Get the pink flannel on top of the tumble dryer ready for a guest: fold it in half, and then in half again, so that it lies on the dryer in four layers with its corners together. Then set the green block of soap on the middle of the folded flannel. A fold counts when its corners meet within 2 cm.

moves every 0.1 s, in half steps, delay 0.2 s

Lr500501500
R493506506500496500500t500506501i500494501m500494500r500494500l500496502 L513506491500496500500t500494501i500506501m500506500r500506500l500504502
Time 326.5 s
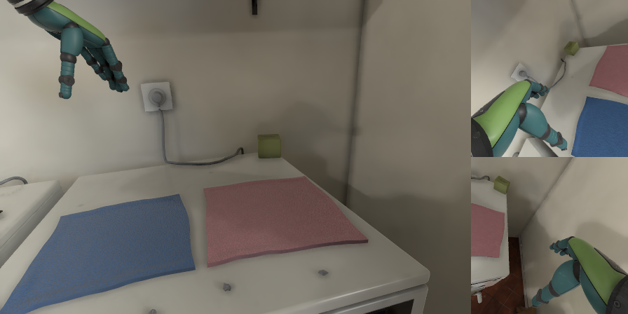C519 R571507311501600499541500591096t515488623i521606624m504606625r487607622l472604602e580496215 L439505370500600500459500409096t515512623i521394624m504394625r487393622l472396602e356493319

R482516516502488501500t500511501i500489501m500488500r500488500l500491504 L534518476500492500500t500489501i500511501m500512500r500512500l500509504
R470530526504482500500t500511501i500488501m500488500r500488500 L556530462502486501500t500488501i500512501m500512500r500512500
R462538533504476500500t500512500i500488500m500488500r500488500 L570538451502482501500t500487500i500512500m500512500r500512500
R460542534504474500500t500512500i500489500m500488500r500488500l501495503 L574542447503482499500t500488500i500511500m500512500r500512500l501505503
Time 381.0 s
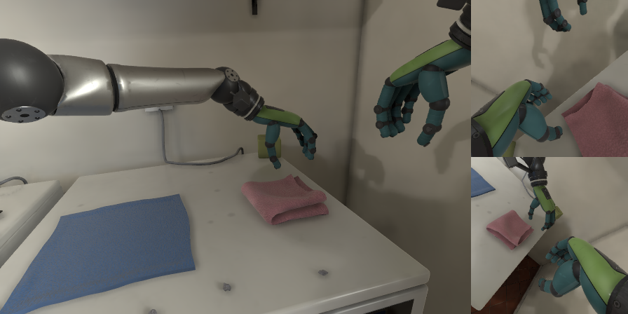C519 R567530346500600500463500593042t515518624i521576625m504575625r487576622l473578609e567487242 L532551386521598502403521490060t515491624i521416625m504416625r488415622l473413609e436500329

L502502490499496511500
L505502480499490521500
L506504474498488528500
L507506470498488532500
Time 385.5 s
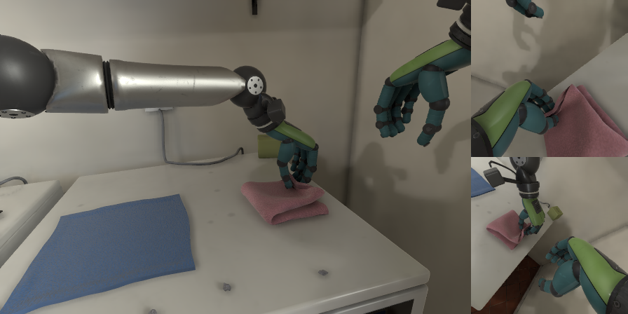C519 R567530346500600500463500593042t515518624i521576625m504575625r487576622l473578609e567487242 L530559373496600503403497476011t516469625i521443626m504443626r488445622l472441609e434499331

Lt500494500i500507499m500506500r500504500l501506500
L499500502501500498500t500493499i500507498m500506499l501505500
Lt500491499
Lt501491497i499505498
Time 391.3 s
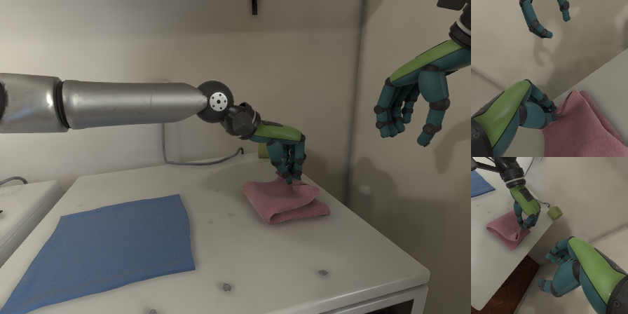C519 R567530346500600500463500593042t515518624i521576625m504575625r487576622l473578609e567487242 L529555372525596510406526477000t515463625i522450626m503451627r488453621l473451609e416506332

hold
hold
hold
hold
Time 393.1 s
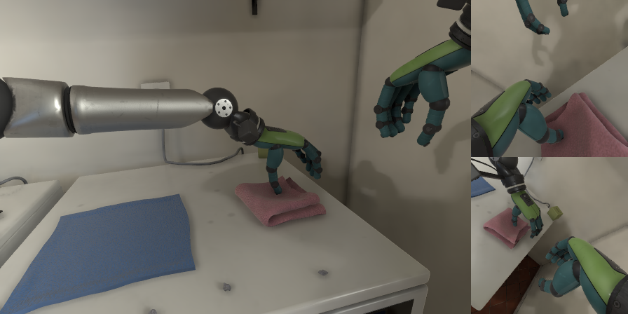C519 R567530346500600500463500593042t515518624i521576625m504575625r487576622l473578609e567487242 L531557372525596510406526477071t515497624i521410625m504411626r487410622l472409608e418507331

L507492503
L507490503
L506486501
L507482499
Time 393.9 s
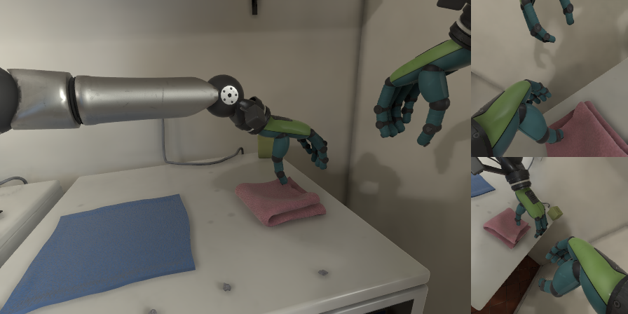C519 R567530346500600500463500593042t515518624i521576625m504575625r487576622l473578609e567487242 L534552372525596510406526477071t515496624i521410625m504411626r487410622l472409608e421505332

L488474525500490500500
L466476544501480498500
L451478556501472498500
L448484564499466497500
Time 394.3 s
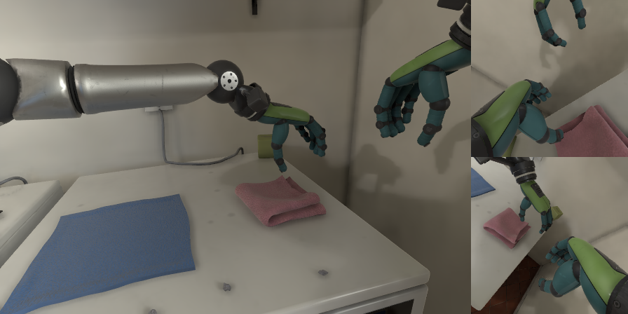C519 R567530346500600500463500593042t515518624i521576625m504575625r487576622l473578609e567487242 L532546376524596511408526472071t515496624i521410625m504411626r487410622l472409608e421502333

L451490561499466497500e471492506
L458498555501468498500e480494504
L466500553501470498500
L472502551501472498500
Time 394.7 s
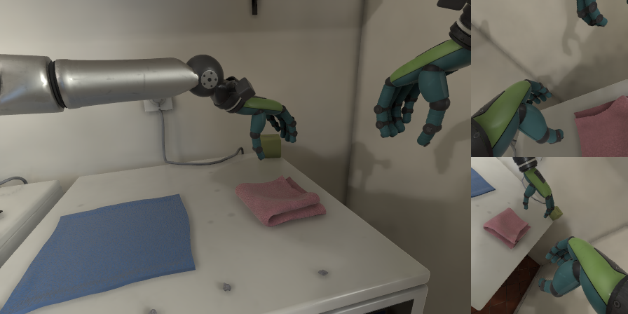C519 R567530346500600500463500593042t515518624i521576625m504575625r487576622l473578609e567487242 L521543390523596516418528451071t515496624i521410625m504411626r487410622l472409608e414500334

L472504549501472498500
L475506548501472498500
L480510548501472498500
L482514547501470498500
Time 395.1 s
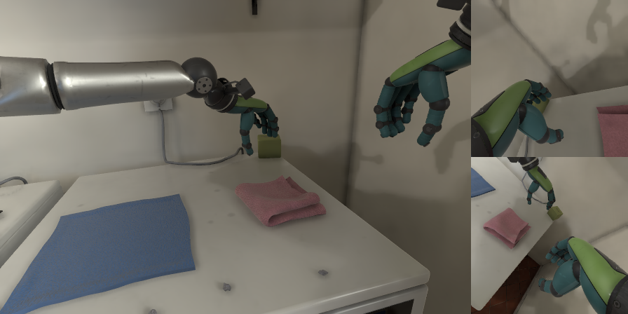C519 R567530346500600500463500593042t515518624i521576625m504575625r487576622l473578609e567487242 L515543401520596521431529434071t515496624i521410625m504411626r487410622l472409608e413501334

L485516541501474498500
L490514535501480498500
L493510523501486498500
hold
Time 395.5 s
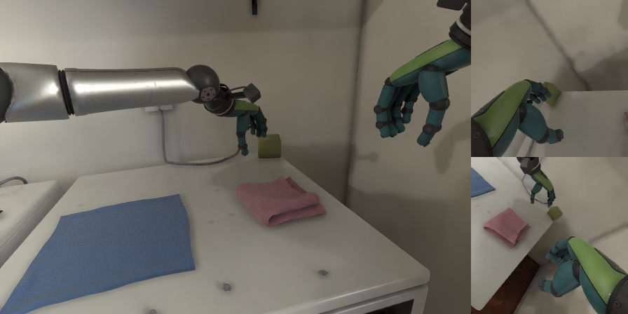C519 R567530346500600500463500593042t515518624i521576625m504575625r487576622l473578609e567487242 L511546410517595525446530422071t515496624i521410625m504411626r487410622l472409608e417503333

L499502502502498501500
hold
hold
Lt505497501i500497500m500499500
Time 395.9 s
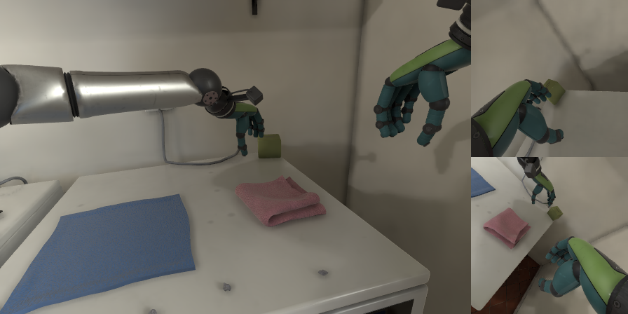C519 R567530346500600500463500593042t515518624i521576625m504575625r487576622l473578609e567487242 L510547413517595526449531420071t515496624i521410625m504411626r487410622l472409608e419503333

Lt532479500i501488498m500490500r500496500l500499500
Lt552454487i503465488m500468497r499485499l498493497
Lt549433468i505455477m500449485r497465491l493483491
Lt516426455i504465477m500456482r496459484l490475484
Lt488443462i503482485m500475485r497469483l490475479
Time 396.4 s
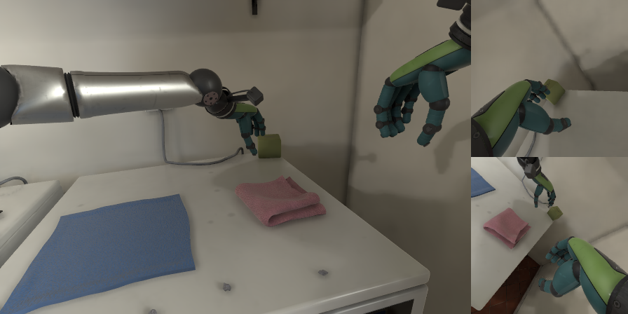C519 R567530346500600500463500593042t515518624i521576625m504575625r487576622l473578609e567487242 L510547413516595527449531420066t548476623i522394622m504397626r487404622l472407608e419503333

Lt480470481i501493493m500490491
Lt489491495i501497496m500493493r499492492l498493492
Lt494497499r499494493l499497496
L506506507i500501500
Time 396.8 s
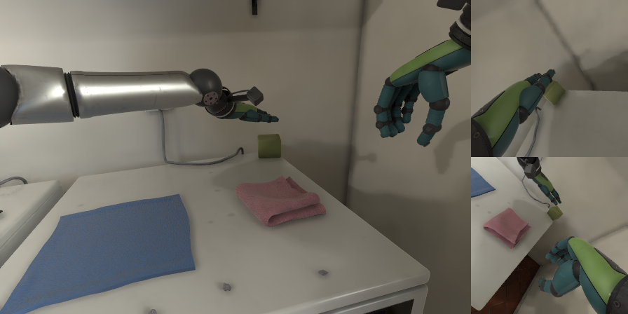C519 R567530346500600500463500593042t515518624i521576625m504575625r487576622l473578609e567487242 L510547413516595526449531420030t562399576i527357598m504352607r483361604l461381590e419503333

L513518519i500501500
L521528530497500501500i500501500
L524536538i500495494
L522536533
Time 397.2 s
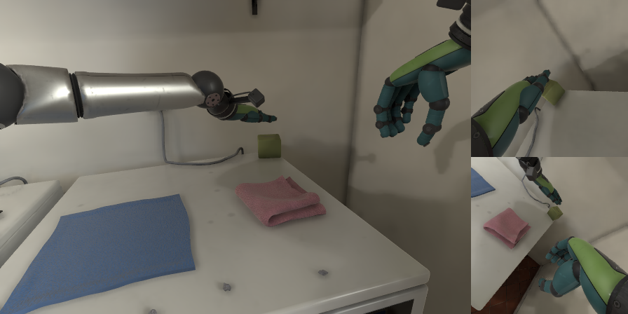C519 R567530346500600500463500593042t515518624i521576625m504575625r487576622l473578609e567487242 L512549414516595526449531420027t556397575i526361603m504347602r482356597l461380589e422503332

L512532521
L506528512500500500500
L502526505i500501500
L502520501
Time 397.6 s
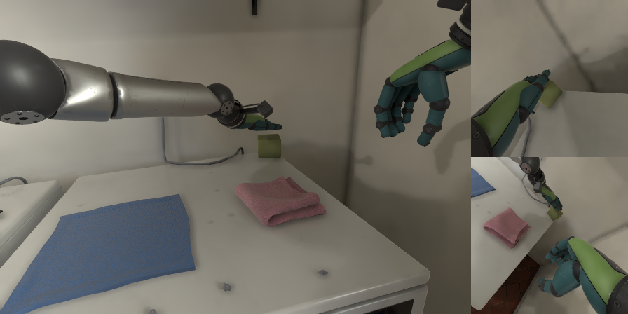C519 R567530346500600500463500593042t515518624i521576625m504575625r487576622l473578609e567487242 L516556421516596525449530419028t556396575i526359600m504347602r482355597l461380589e438501329

L500514500i501497496
L500508500i501495494
hold
hold
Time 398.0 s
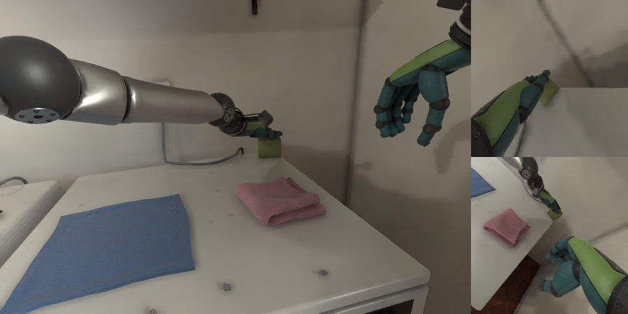C519 R567530346500600500463500593042t515518624i521576625m504575625r487576622l473578609e567487242 L516561421516596525449529419027t556396575i526362603m504347602r482355597l461380589e444501326

hold
L503504499499498497500
L505506498496496494500i500501500
L505506498494496493500i500497496
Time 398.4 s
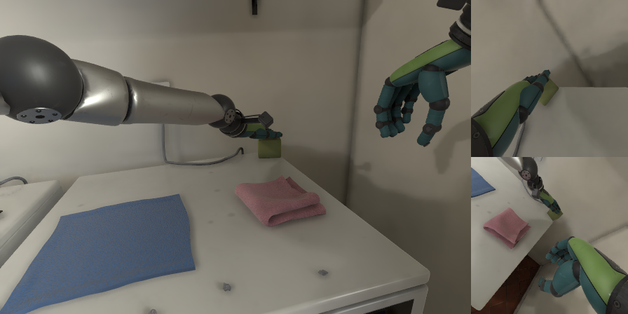C519 R567530346500600500463500593042t515518624i521576625m504575625r487576622l473578609e567487242 L516561421516596525449529419028t556396575i527359601m504347602r482355597l461380589e444501326

L505504498494496493500
L506506496495496491500
L504506495494496493500i501496495e522492491
L502506496i501497496e522490491
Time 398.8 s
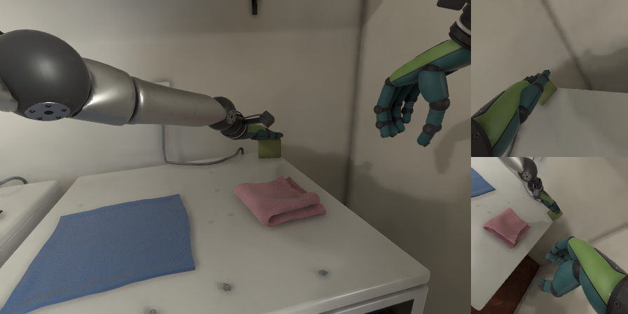C519 R567530346500600500463500593042t515518624i521576625m504575625r487576622l473578609e567487242 L517562421521595522453529417028t556396575i526359601m504347602r482355597l461380589e448500324

L501504498498498499500i500498497r500501502
Li500499498r500501502
Li500498497
Li500497496m500501501
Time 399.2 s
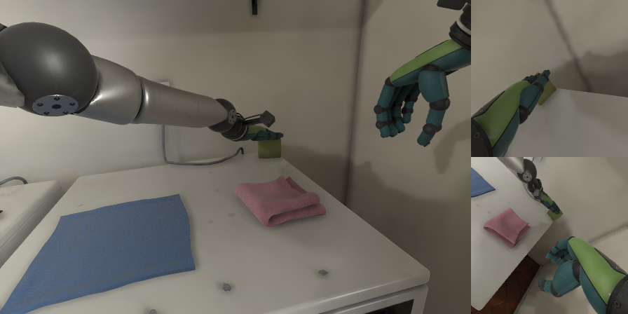C519 R567530346500600500463500593042t515518624i521576625m504575625r487576622l473578609e567487242 L518563420523595521456530415029t556396575i527359600m504346601r482355596l461380589e451498323

L499508497i500497495e505500498
L498510495i500497495m500501501e506500496
L497508496i500497495m500502502e487508505
L495506497i500498495e459520516
L490504493m501502503r500503503e435522525
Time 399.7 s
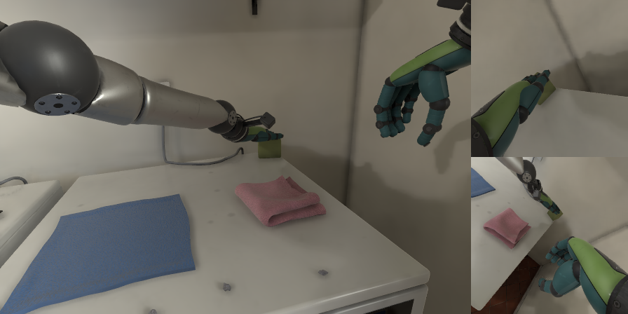C519 R567530346500600500463500593042t515518624i521576625m504575625r487576622l473578609e567487242 L518563420523595522456530415030t556396575i526358598m504345600r482354596l461380589e452498323

L485506484i500500498m500502503r500503503e422520529
L478510476i500500501m500503504r500503504e416518527
L475510473i500502504
L476508475i500501502
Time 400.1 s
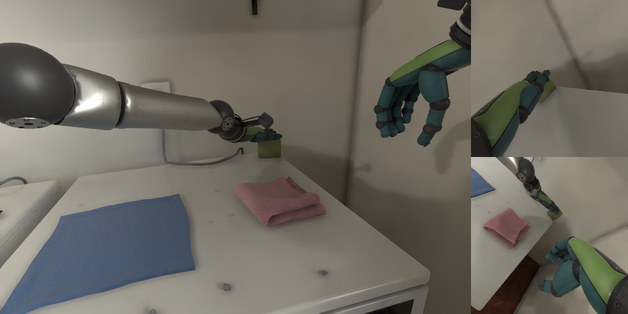C519 R567530346500600500463500593042t515518624i521576625m504575625r487576622l473578609e567487242 L516563419523595522456530416031t556396575i527356595m505345601r483354596l461380588e441502327

L481508480m499503504r499503503
L487508485
Lm499504505
Lm499506506r499505505
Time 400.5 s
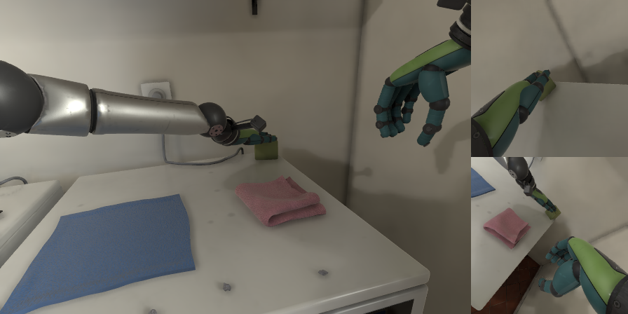C519 R567530346500600500463500593042t515518624i521576625m504575625r487576622l473578609e567487242 L513563415523595522456530416030t556396575i527357597m505345600r483353596l461380588e427505330

Lm499505505r499505506
L496506498m499506505r499505506l500498497
L496496498m499504504
L500484500
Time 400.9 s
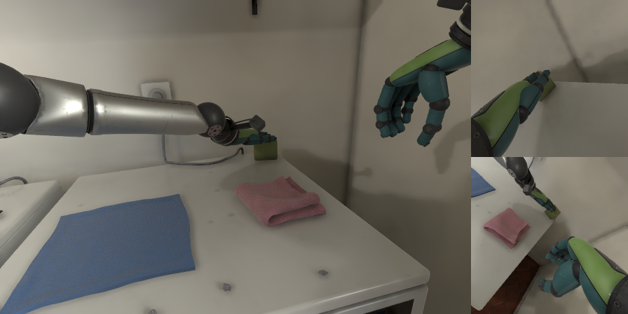C519 R567530346500600500463500593042t515518624i521576625m504575625r487576622l473578609e567487242 L512563414524595522456530416030t556396575i527357597m504346601r482354597l461379588e426505330

L506484510m500504504r500504504
L515490520m500499500r500501501
L522496528m500497497r501497497
L525500532r501496496
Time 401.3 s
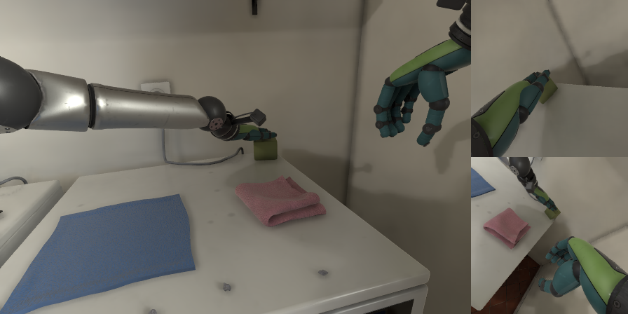C519 R567530346500600500463500593042t515518624i521576625m504575625r487576622l473578609e567487242 L513561416523595521456529415028t556396575i527357597m504351606r482359602l461380589e427504331

L518506522
L506514505
L496520498
L495522496
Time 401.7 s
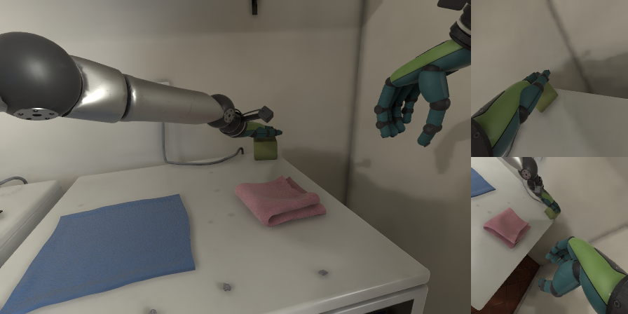C519 R568530346500600500463500593042t515518624i521576625m504575625r487576622l473578609e567487242 L517561421523595520456529415029t556396575i527357597m504347602r483355598l461380589e444500327

L495518496
Lm500501502r499502502l499498497
L494508493m500502503l499498496
L490508484m500503504
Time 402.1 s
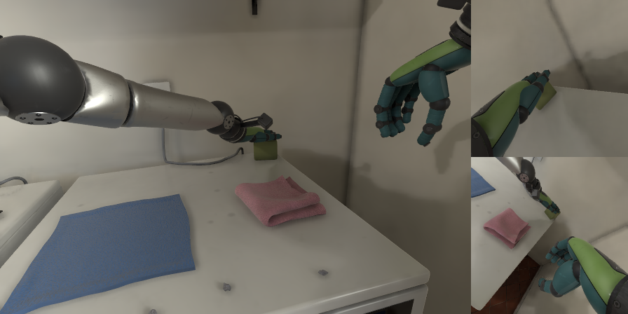C519 R567530346500600500463500593042t515518624i521576625m504575625r487576622l473578609e567487242 L517564420523595522456530416031t556396575i527357597m505345599r483353595l460379588e446501325

L483508474m500504504r498503504l500497496
L480508468r498504505l500498497e424510524
L478508467m500504505
L478510467m500504505r499505505
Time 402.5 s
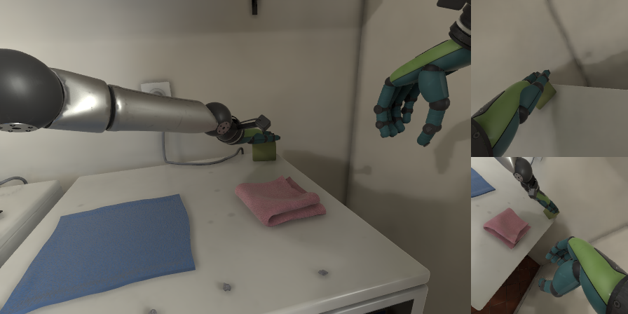C519 R567530346500600500463500593042t515518624i521576625m504575625r487576622l473578609e567487242 L516564418523595522456531416031t556396575i527357597m504344599r483352594l460379587e436503328

L478508467m500505506r499505505
L478508467m500505505
L480510468m500505505r499505506
L480510468m500505506
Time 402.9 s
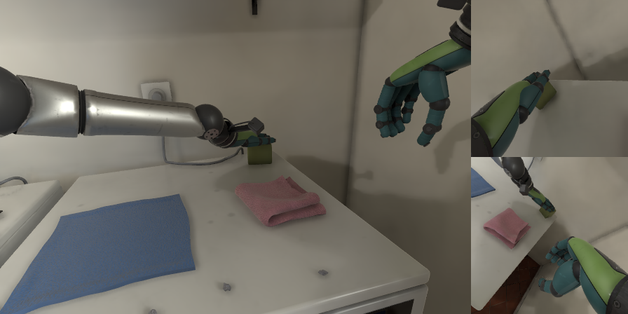C519 R567530346500600500463500593042t515518624i521576625m504575625r487576622l473578609e567487242 L511564411523595522456531416031t556396575i527357597m504345600r482354596l460379588e423505331

L482510472r499506506
L484510477
L490510484r499506506
Lr499506506
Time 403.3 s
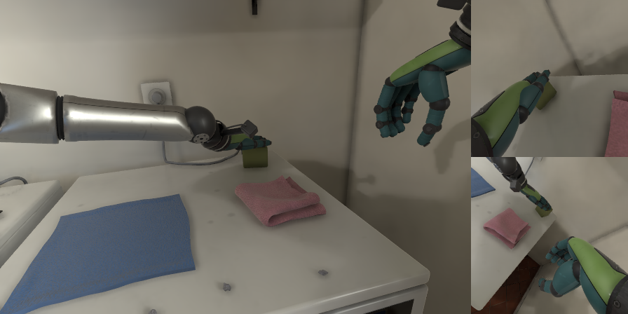C519 R567530346500600500463500593042t515518624i521576625m504575625r487576622l473578609e567487242 L508564406524595522456531416030t556396575i527357597m504346601r482354596l460379588e414507331

Lm500505505r499506507
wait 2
L491512487m500506506
L486512473
L481512466
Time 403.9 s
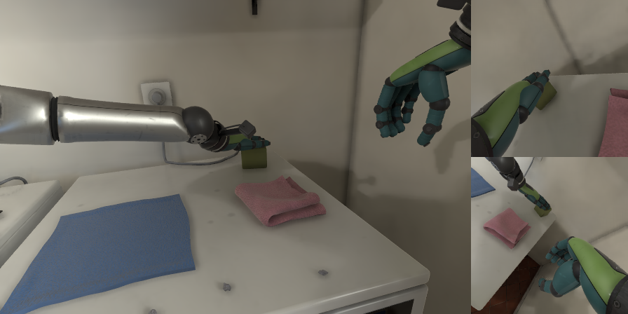C519 R567530346500600500463500593042t515518624i521576625m504575625r487576622l473578609e567487242 L507563405524595522456531416030t556396575i527357597m504346601r482355597l460379588e412508331

L482512467e471500500
L482512467m500506506
L482512467
L485506475m500506507
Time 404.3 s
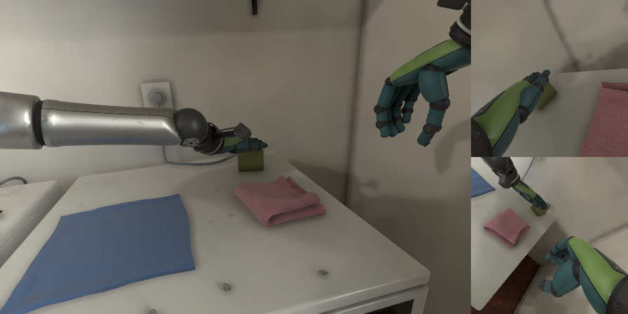C519 R567530346500600500463500593042t515518624i521576625m504575625r487576622l473578609e567487242 L505563400524594523456531416030t556396575i527357597m504347602r482355597l460379588e406509331

L493496488
L497482496
L498468499m500503504
L505452509494494504500m500502502r500501500
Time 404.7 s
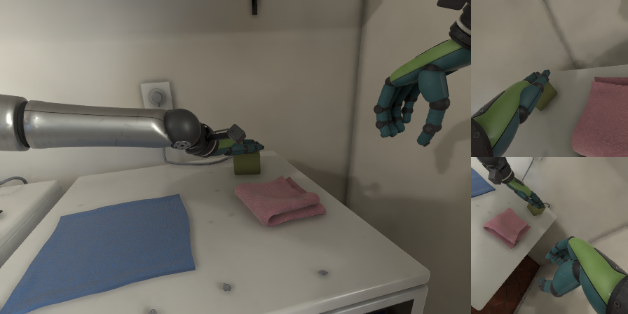C519 R567530346500600500463500593042t515518624i521576625m504575625r487576622l473578609e567487242 L502562395523595522456531416029t556396575i527357597m504348604r482357599l460379588e402509331

L511440523489488508500m500496495r501496496
L520442538486480511500m500496496r501495495
L523448551485476513500m500495495e578454517
L523456553484476515500
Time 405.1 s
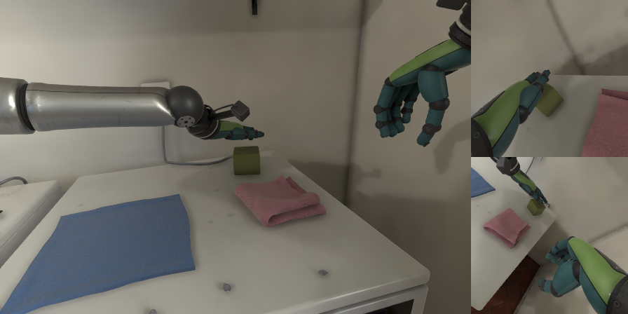C519 R567530346500600500463500593042t515518624i521576625m504575625r487576622l473578609e567487242 L502555396521596520458527413027t556396575i527357597m504352608r482360602l460379588e404504333

L523462553484476515500m500498497r500499499
L521474545486480511500m500498497
L518482537491484509500
L510492525496490505500m500499498
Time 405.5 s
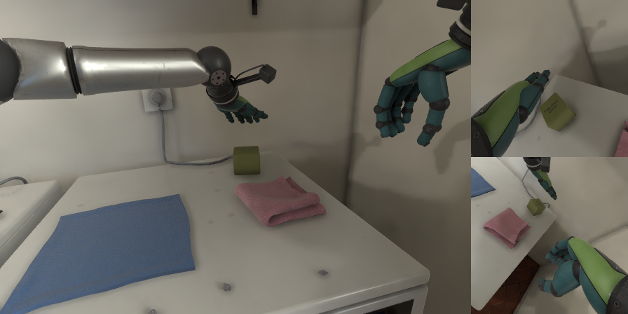C519 R567530346500600500463500593042t515518624i521576625m504575625r487576622l473578609e567487242 L506544406509599510472512405030t556396575i527357597m504346602r483356598l460379588e423494335

hold
L499500502502500501500
hold
Lm500499498l500497497
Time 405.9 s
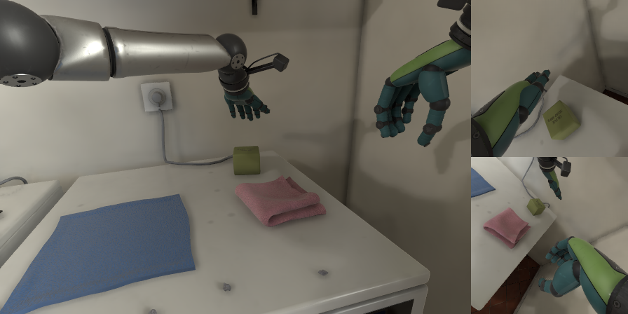C519 R567530346500600500463500593042t515518624i521576625m504575625r487576622l473578609e567487242 L509541413503600504481504402029t556396575i527357597m504349605r482355597l460379588e436490333

Lt507504503i499503504m500499499
Lt521527516i498512512m500508506r501504504l500499499
Lt517556535i496526522m500524515r502513512l503505505
Lt488581544i496528520m500537517r503522517l507511512
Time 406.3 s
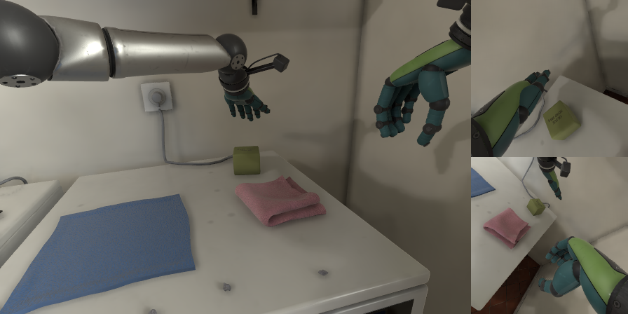C519 R567530346500600500463500593042t515518624i521576625m504575625r487576622l473578609e567487242 L509541413503600505481505402029t557397575i526357598m504350607r482355597l460377585e436490333

Lt443589532i497519512m500534509r504526517l509513512
Lt448561515i498514507l508513511
Lt464532499r502516506
Lt486511497l502504503
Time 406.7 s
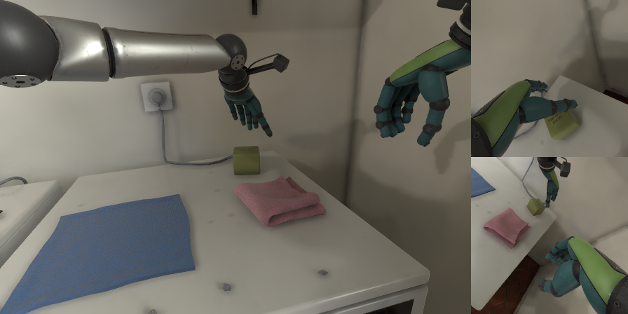C519 R567530346500600500463500593042t515518624i521576625m504575625r487576622l473578609e567487242 L509541413503600505481505402067t565465618i522384620m504382624r485373613l465384593e436490333

Ll501501501
hold
hold
hold
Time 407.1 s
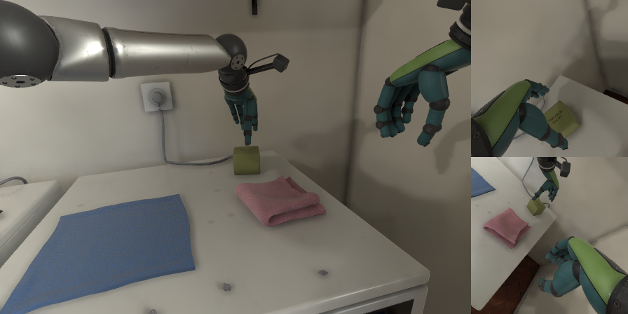C519 R567530346500600500463500593042t515518624i521576625m504575625r487576622l473578609e567487242 L509541413503600505481505402096t516512623i521394624m504394625r488393621l471395602e435490333

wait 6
L496526505501486498500
L493550506502476496500
L496558505501480498500
L496550503
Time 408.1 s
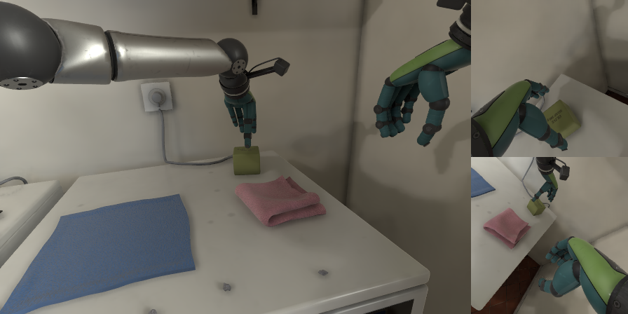C519 R567530346500600500463500593042t515518624i521576625m504575625r487576622l473578609e567487242 L509545413503600505487506401096t515513623i521394624m504394625r488393621l472396602e436491332

L500544500
L500536500
L500522500
hold
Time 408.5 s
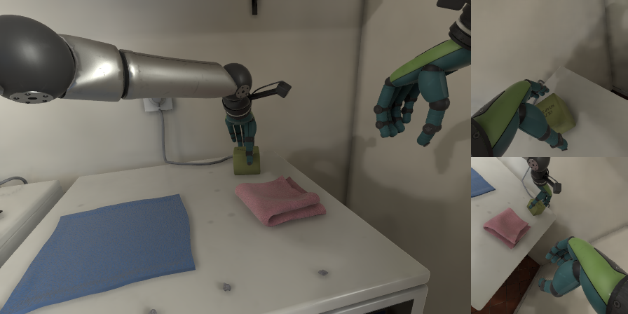C519 R567530346500600500463500593042t515518624i521576625m504575625r487576622l473578609e567487242 L508554414504600506493506400096t515513623i521394624m504394625r488393621l472396602e441495329

hold
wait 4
Lt500497501i500502501m500502501r500502500
Lt500489501i500510501m500507500r500507500l500504502
Lt499484501i500515501m500512500r500512500l500509504
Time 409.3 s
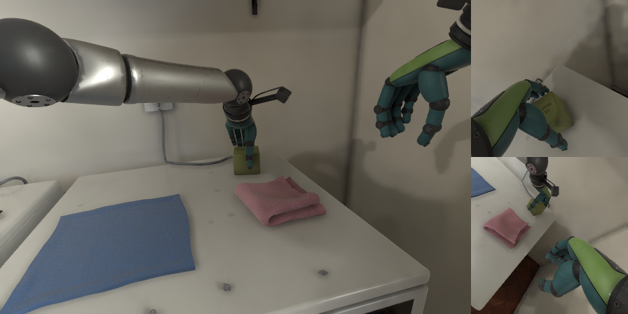C519 R567530346500600500463500593042t515518624i521576625m504575625r487576622l473578609e567487242 L508557414504600506493506400096t515513623i521394624m504394625r488393621l472396602e443496328

Lt499487500i500512500m500512500r500513500
Lt500489500i500510500m500512500r500513500l500504502
Lt500494500i500505500m500512500r500512500l501506503
Lt500498500i500504500m500505500r500506500l501511503
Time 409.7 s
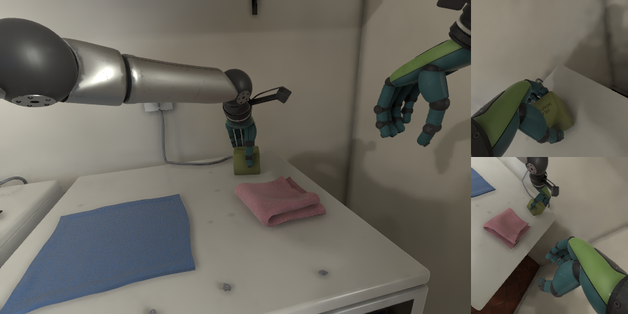C519 R567530346500600500463500593042t515518624i521576625m504575625r487576622l473578609e567487242 L508557414504600506493506400075t515497624i521409625m504405625r488406621l472404606e443496328

Lt500497500i501500500m500499500r499500500
Lt500487500i500503500m499500500r500501500
Lt500479499i500508500m500504500l499500500
Lt500475498i499511500m500506500r500503500l500501500
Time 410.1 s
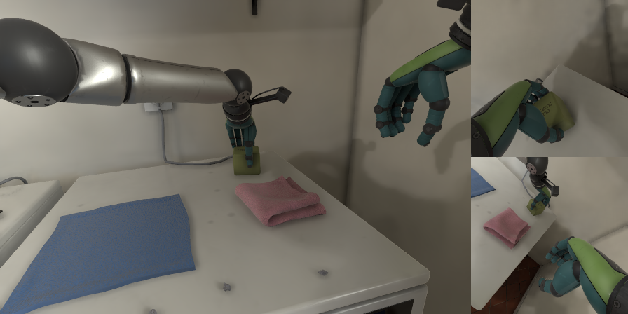C519 R567530346500600500463500593042t515518624i521576625m504575625r487576622l473578609e567487242 L508557414504600506493506400068t515496624i521413625m504413625r488414621l473414609e443496328

L500492500r500504500
L500480500i500512499m500506499l501502500
L500468500l501503501
L500458500
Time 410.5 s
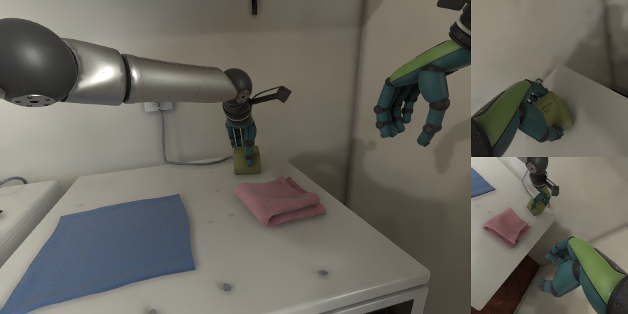C519 R567530346500600500463500593042t515518624i521576625m504575625r487576622l473578609e567487242 L508556414504600506493506400065t516493625i520413625m504413626r487414621l472414609e442496329

L502454492500496500500t499476497i500512500l500502500
L508456475500494500500l501500500e476484513
L512458451500488500500e473488514
L518460424500482500500l501502500e478494509
